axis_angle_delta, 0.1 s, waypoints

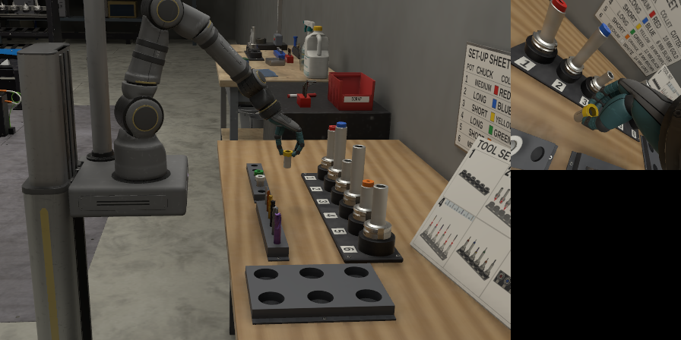R 456 105 145, -1 1 -100, 98 -21 -1, 21, tips 13 21 104, 20 54 105, 5 55 106. Base. Camera 211 -1543 616, 9 95 -30, 100 -9 2

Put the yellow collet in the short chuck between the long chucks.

position: 7.7 -2.1 3.5; rotation: -0.05 -0.08 1.00 3.9; gripper: 0.7; thumb: 0.0 1.0 -0.2; index: -0.1 -0.4 -0.1; middle: 0.0 -0.6 -0.2
